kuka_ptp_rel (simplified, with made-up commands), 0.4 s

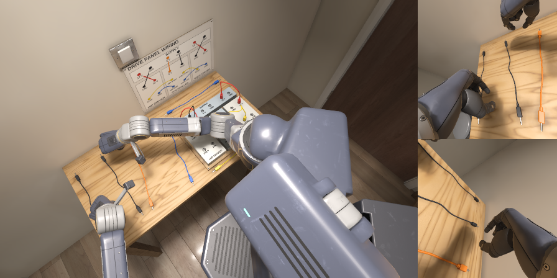R joints 48 49 -64 87 34 -57 -18, 630 -252 92, 33 -26 -91, 82 55 15, 10, tips 15 29 124, 15 65 126, 7 44 74, -10 40 66, -22 39 59. L joints 15 68 -81 84 43 -72 53, 540 -31 88, -7 -4 -100, -96 29 6, 11, tips 15 -29 125, 15 -65 125, 7 -44 74, -10 -40 66, -21 -39 60. Torso joints 554. Base. Camera 154 71 957, 11 -44 -89, -98 -18 -3

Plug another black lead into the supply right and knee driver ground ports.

R: PTP_REL {A1 -16.36, A2 3.04, A3 -2.11, A4 -14.82, A5 -15.14, A6 10.93, A7 3.09}
R: GRIP(10.6)
L: PTP_REL {A1 4.00, A2 1.38, A3 -1.07, A4 -1.94, A5 0.14, A6 0.17, A7 -5.02}
L: GRIP(10.5)
